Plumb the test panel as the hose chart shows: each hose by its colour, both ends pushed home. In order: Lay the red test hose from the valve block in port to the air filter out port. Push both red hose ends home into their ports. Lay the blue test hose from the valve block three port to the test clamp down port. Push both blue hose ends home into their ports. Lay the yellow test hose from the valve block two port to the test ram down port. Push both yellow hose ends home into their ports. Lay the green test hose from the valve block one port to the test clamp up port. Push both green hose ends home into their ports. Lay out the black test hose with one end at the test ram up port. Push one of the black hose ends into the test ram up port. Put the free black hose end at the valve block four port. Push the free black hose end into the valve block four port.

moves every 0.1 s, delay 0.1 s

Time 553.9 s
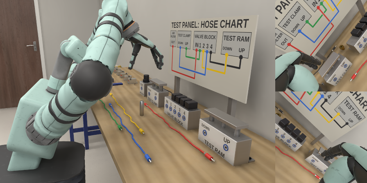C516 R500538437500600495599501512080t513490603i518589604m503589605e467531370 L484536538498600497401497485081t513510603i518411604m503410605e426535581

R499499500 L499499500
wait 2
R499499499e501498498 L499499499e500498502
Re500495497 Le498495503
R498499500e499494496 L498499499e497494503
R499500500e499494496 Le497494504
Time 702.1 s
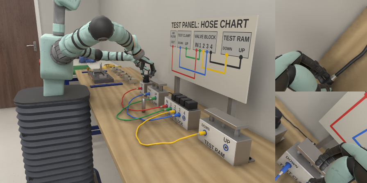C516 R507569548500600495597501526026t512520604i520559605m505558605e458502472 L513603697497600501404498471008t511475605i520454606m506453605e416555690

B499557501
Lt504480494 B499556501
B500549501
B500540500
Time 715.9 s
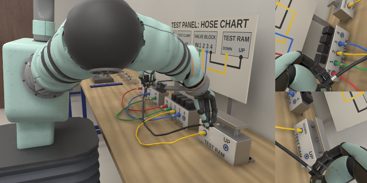C516 R542569388525595480569497572008t512526605i521547605m506547605e482505316 L510567495504597526402499521008t511474605i520454606m506453605e448536553

R493502496496483495500 L502503470506517498500
R493501500497483495500 L503502473505517498500
R494501503498483495500t502519494i498494498m499489494 L503501476504517497500
R494501505499483496500 L503500479503517497500
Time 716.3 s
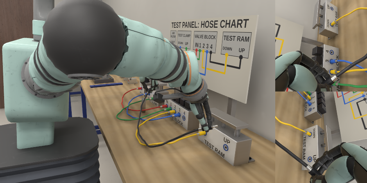C516 R540571387537591483548496588008t512526605i521547605m506547605e478506313 L512568480514594532411498545008t511474605i520454606m506453605e457540545

R494500506499483496500 L503500481503518497500
R494500506499482495500 L503500482503518496500
R494500507499482495500 L503500482503517496500
R494500507499483495500 L502500482503517497500
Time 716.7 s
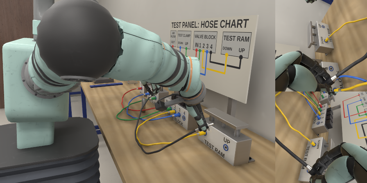C516 R539571389547588493522495597008t512526605i520547606m507547605e476507312 L515568470528591531426499568008t511474605i520454606m506453605e460545542

R495500507500483495500 L503501482504518497500
R496501507500482495500 L504502482503518496500t504481494i499509496m499509496
R497503508499482496500 L505503482502518497500e502513492
R499509508498483498500 L507509485502516499500e502514492
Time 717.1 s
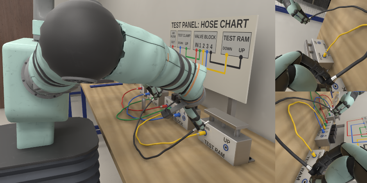C516 R538572393553584507495495600008t512526605i520547606m507547604e477507313 L517569460540588527448498585007t511474605i520455606m506453605e462549538

R503516509498485501500 L510516489501515501500e500515494
R508524509498489504500e528505516 L513523496499511505500i497507497
R512528509497494507500 L515528502497506507500
R514530509497497508500 L515531504496503508500
